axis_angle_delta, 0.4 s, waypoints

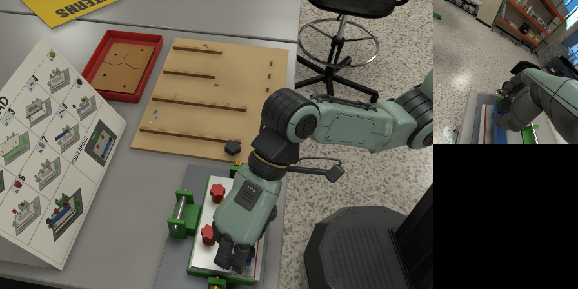R 602 277 1035, -1 0 -100, 64 76 -1, 49, tips 20 21 149, 31 90 150, 8 89 150, -13 48 80. Base. Camera 669 587 1705, -2 -64 -77, -100 4 0

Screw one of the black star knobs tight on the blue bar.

position: 0.2 0.0 0.2; rotation: 0.07 -0.70 0.71 0.2; gripper: 1.7; thumb: 0.0 0.5 0.0; index: 0.0 -1.4 0.0; middle: 0.0 -0.9 -0.1; ring: 0.0 0.0 -0.1
base: 0.0 0.0 0.0
